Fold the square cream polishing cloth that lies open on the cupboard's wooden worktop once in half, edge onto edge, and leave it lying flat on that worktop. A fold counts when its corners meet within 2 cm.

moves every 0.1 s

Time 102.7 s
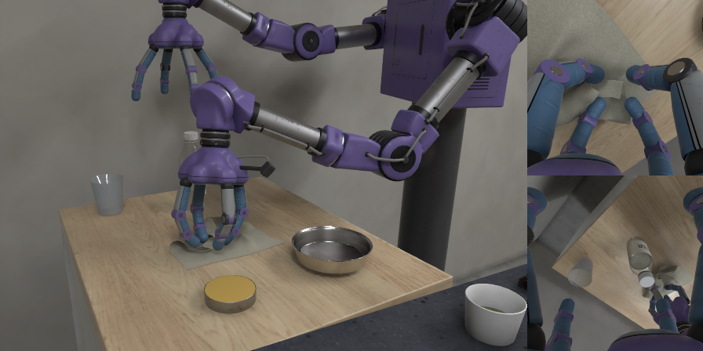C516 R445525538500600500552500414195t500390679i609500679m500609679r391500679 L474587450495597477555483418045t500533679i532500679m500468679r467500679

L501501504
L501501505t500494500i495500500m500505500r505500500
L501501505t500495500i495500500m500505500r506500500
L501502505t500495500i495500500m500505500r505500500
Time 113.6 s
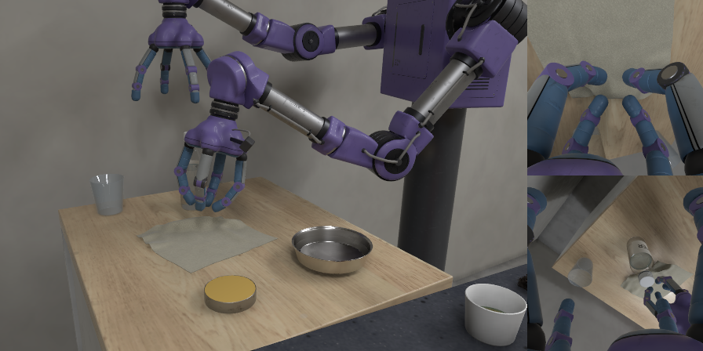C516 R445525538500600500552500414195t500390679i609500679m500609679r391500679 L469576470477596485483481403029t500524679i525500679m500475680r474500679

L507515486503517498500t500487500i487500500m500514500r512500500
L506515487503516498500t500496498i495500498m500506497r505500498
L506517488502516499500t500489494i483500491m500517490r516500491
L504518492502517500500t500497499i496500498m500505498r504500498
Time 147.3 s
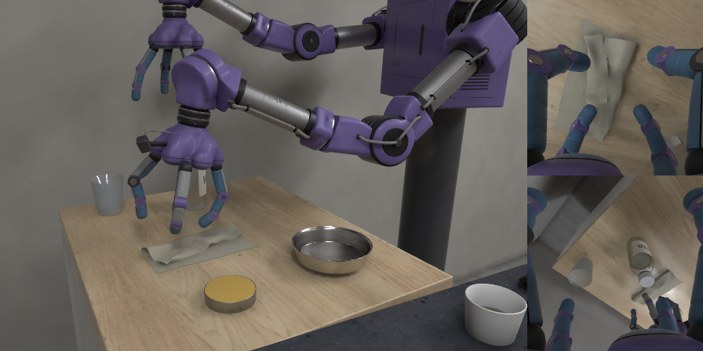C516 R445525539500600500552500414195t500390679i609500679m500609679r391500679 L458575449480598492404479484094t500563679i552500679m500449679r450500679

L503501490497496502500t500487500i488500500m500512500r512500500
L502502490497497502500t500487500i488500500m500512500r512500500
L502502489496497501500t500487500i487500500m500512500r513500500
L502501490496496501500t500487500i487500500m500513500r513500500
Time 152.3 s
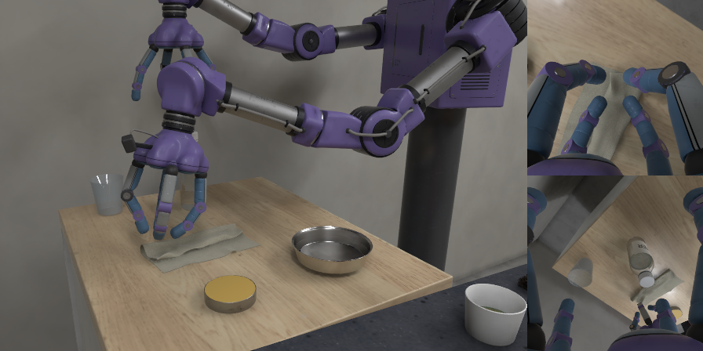C516 R445525538500600500552500414195t500390679i609500679m500609679r391500679 L451576439482595475404477482034t500525679i527500680m500472679r473500680

L485504510500507497500t500489499i486500499m500513499r513500499
L485505510500507497500i493500499m500507499r507500499
L487507508501506498500i494500499m500506499r506500499
L491512505501506498500t500498499i496500498m500504498r504500498
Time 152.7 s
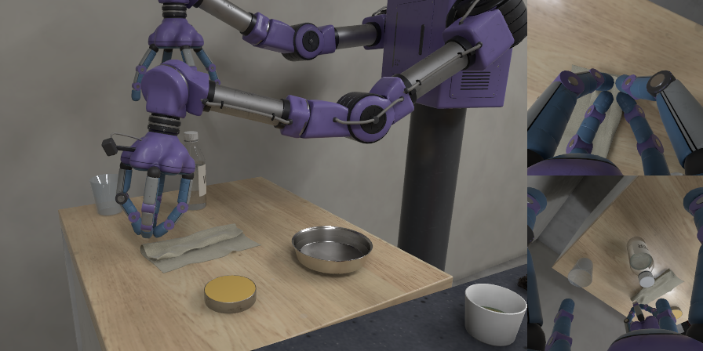C516 R445525539500600500552500414195t500390679i609500679m500609679r391500679 L445579443484596478402482491012t500514678i516500679m500483679r484500679

L495516503500507498500t500494497i490500495m500510495r510500495
L497518502500507498500t500499500i497500499m500502499r503500499
L499518501501507498500t500496498i493500497m500506497r507500497
L500517499501506498500t500499500i498500500m500501500r502500500
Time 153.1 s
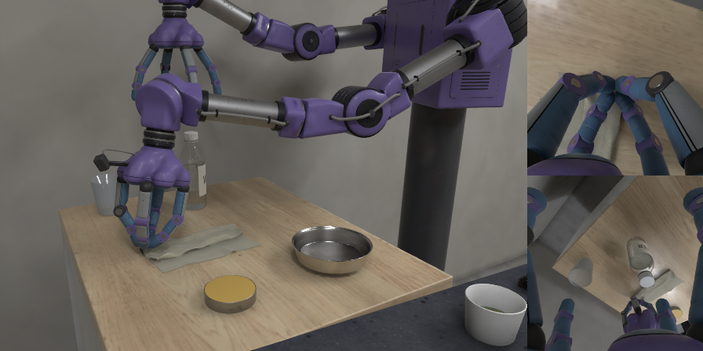C516 R445525538500600500552500414195t500390679i609500679m500609679r391500679 L444586444486597480401486501006t500513678i512500677m500487677r488500677

L500514499500505498500t500501500i500499500m500499500r500501500
L500508500500503499500t500497498i495500497m500505498r505500497
Lt500501501i502500501m500499502r497500502
Lr496500502
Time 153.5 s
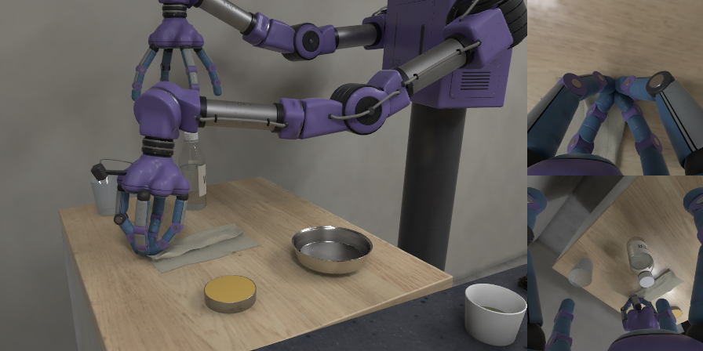C516 R445525538500600500552500414195t500390679i609500679m500609679r391500679 L444589444487597481401488506006t500513678i512500678m500488677r489500677

Lr495500503
Lm499497502
L501504499t500506500i506500500m499491502r489500503
L500503491501500501500t500516500i518500500m499476502r474499502
L500502482502500502500t500532502i528500500m500461501r459499501
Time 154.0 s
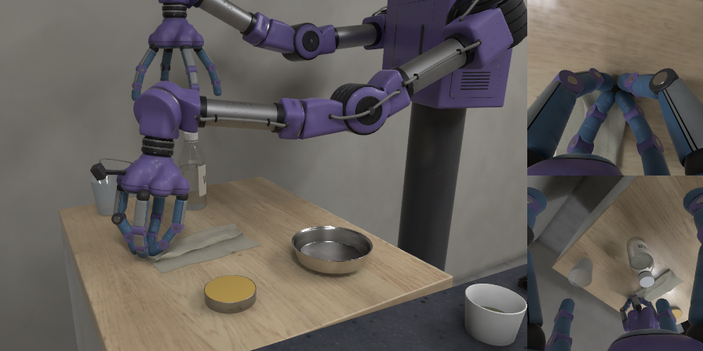C516 R445525539500600500552500414195t500390679i609500679m500609679r391500679 L443589443486597482401487506019t500521679i520500678m498483677r483500677

L501500477502500502500t500530500i531500500m501446498r444500498
L501500477t500535499i537500500m502440494r437501494
L500501479501500500500t500526498i531500500m502448493r448501494
L500501480m503464495r463502496
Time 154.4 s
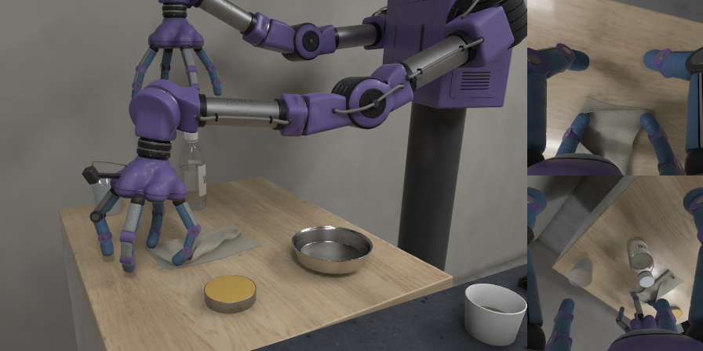C516 R445525539500600500552500414195t500390679i609500679m500609679r391500679 L443587433484597484401485506121t500564679i561500679m499423673r425499672

L500502488t500506500m503481498r479502499
L500500495m500512506r492501502
L500494499m499522507r501500504
L500487499m499521506r508499505
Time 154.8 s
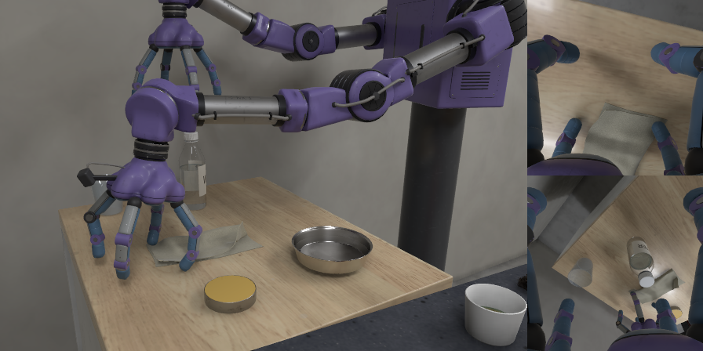C516 R445525538500600500552500414195t500390679i609500679m500609679r391500679 L443586430484598485401485506132t500570679i569500679m500418676r406501673

L500479500m500512503r515499505
L500476500r519499504
L500479500r516500503
L500484500500500500500
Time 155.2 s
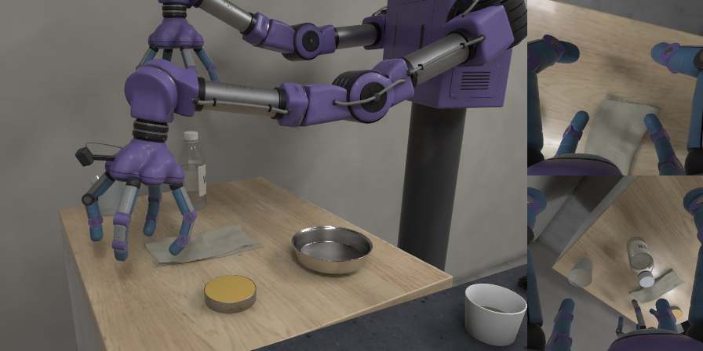C516 R445525538500600500552500414195t500390679i609500679m500609679r391500679 L443577430484597484401485506121t500570679i570500679m500430679r425500678

hold
L500497500r502500500
hold
hold
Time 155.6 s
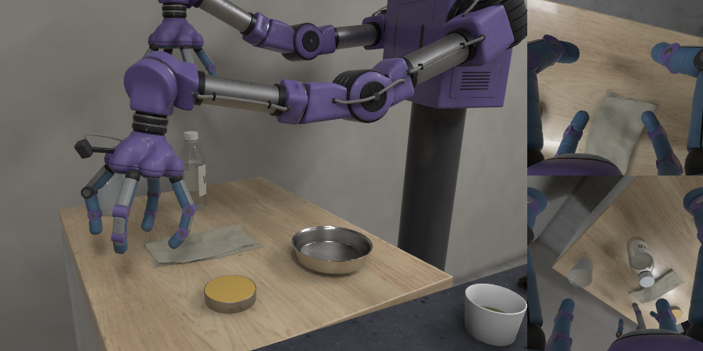C516 R445525538500600500552500414195t500390679i609500679m500609679r391500679 L443575430484597484401485506120t500570679i570500679m500430679r430500679

L501489499502499501500
L505477498504498503500
L516470492505496503500
L530473486505494502500
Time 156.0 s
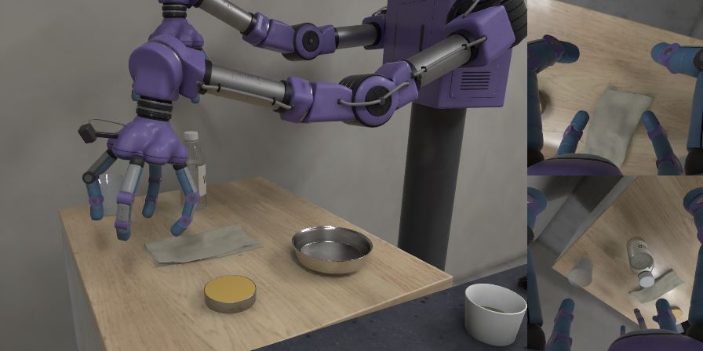C516 R445525539500600500552500414195t500390679i609500679m500609679r391500679 L446567429481597487402481502120t500570679i570500679m500430679r430500679

L541478481504494501500
L548483478503493500500
L551486477502493500500
L551487477502493500500
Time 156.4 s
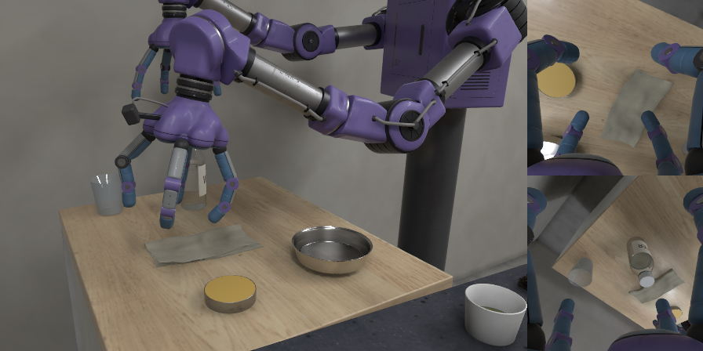C516 R445525538500600500552500414195t500390679i609500679m500609679r391500679 L465558421479597489403478492120t500570679i570500679m500430679r430500679

L550487477503493499500
L547487478503494499500
L541489481502495499500
L533491485502496499500
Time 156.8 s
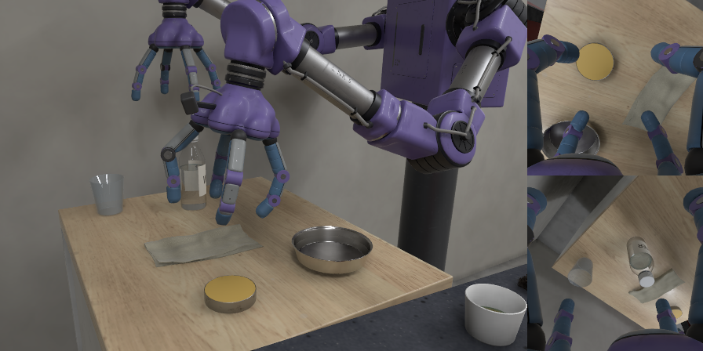C516 R445525538500600500552500414195t500390679i609500679m500609679r391500679 L485553413479597489404477483120t500570679i570500679m500430679r430500679

L518495491502497499500
hold
L500501500
hold
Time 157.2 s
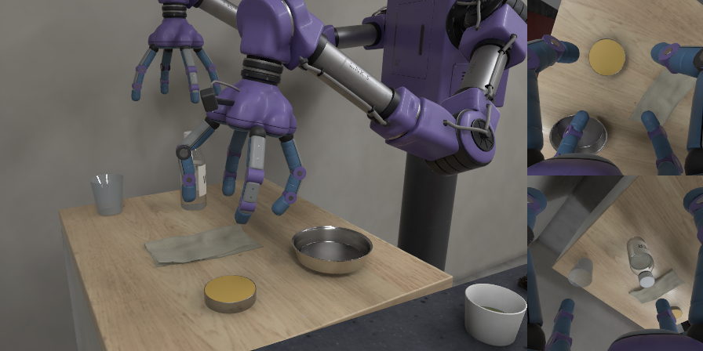C516 R445525539500600500552500414195t500390679i609500679m500609679r391500679 L490552411480597490405478480120t500570679i570500679m500430679r430500679

L501500500500500499500
hold
L500500500
hold
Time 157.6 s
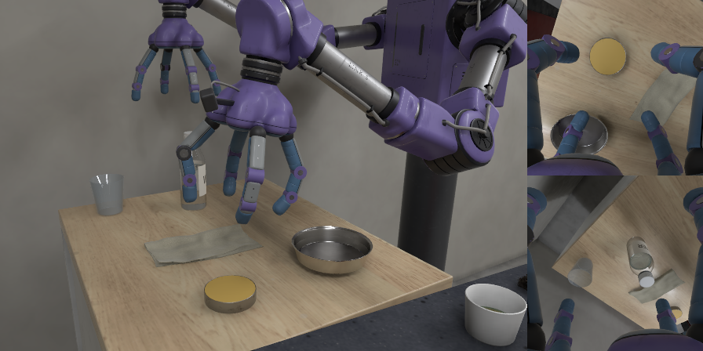C516 R445525538500600500552500414195t500390679i609500679m500609679r391500679 L490551411481598490404479480120t500570679i570500679m500430679r430500679

hold
hold
hold
hold
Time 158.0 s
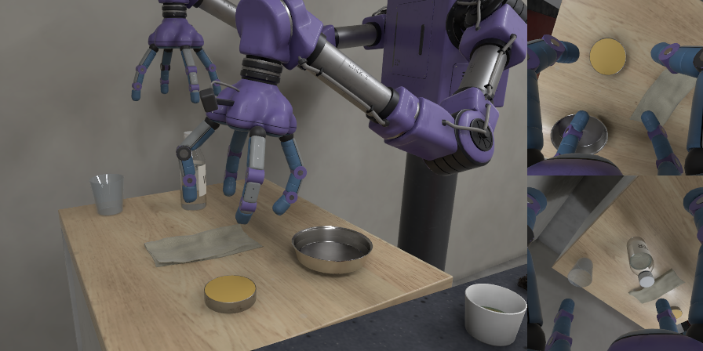C516 R445525538500600500552500414195t500390679i609500679m500609679r391500679 L490551411481598490404479480120t500570679i570500679m500430679r430500679

hold
hold
hold
hold
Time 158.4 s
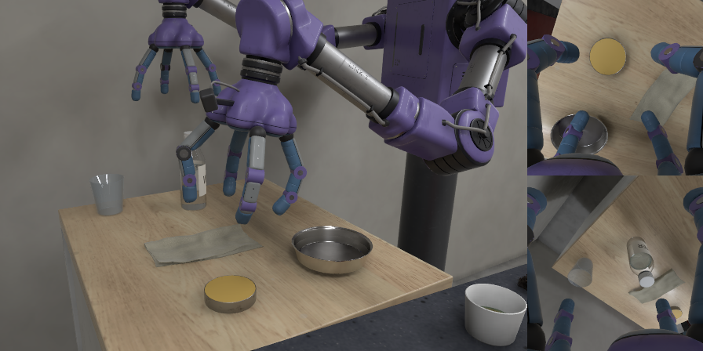C516 R445525538500600500552500414195t500390679i609500679m500609679r391500679 L490551411481598490404479480120t500570679i570500679m500430679r430500679

done
